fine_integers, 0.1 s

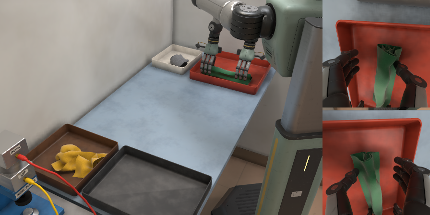R 463 49 52, -17 12 -98, -79 58 20, 83, tips 0 -51 145, 23 50 147, 0 50 147, -23 50 147. L 567 214 47, -17 12 -98, 79 -58 -20, 83, tips 0 51 145, 23 -50 147, 0 -49 147, -23 -49 147. Base. Camera -1069 709 933, 82 -11 -56, -13 -99 0
46341,4898,5213,13771,-27042,-2797,8285,0,-5100,14508,2303,4984,14656,0,4955,14702,-2303,4982,14676,56724,21384,4683,-26340,-13424,1438,8306,0,5127,14475,2303,-4989,14674,0,-4949,14672,-2303,-4944,14665,0,0,0

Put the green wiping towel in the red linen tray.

46293,4983,4278,13729,-26969,-2856,8359,0,-5144,14506,2303,4976,14657,0,4991,14701,-2303,5018,14674,56640,21484,4062,-26256,-13377,1499,8407,0,5171,14473,2303,-4987,14651,0,-5006,14655,-2303,-4962,14665,1,-11,-6
